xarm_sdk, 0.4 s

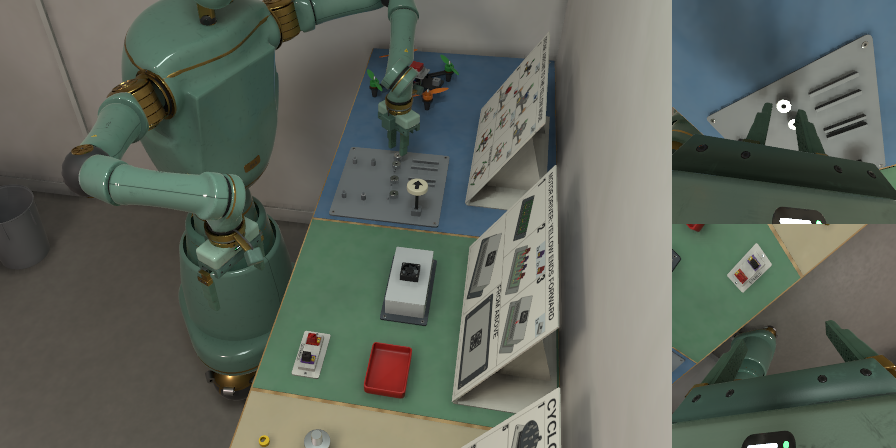R 539 -435 1066, 0 0 -100, 0 -100 0, 110. L 435 264 896, 0 0 -100, 96 -26 0, 33. Base. Camera 1234 -984 2006, -46 56 -68, 80 60 -4
right.set_servo_cartesian([539.5, -434.7, 1066.4, 180.0, 0.1, 0.0])
right.set_gripper_position(850)
left.set_servo_cartesian([434.8, 263.7, 896.4, -179.8, 0.2, 74.7])
left.set_gripper_position(257)
base.move(0.0, 0.0, 0.0)

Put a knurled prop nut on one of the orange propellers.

right.set_servo_cartesian([539.2, -434.8, 1066.5, 180.0, 0.0, 0.0])
left.set_servo_cartesian([434.3, 264.6, 894.7, -180.0, 0.2, 74.6])
base.move(0.2, -0.1, 0.0)
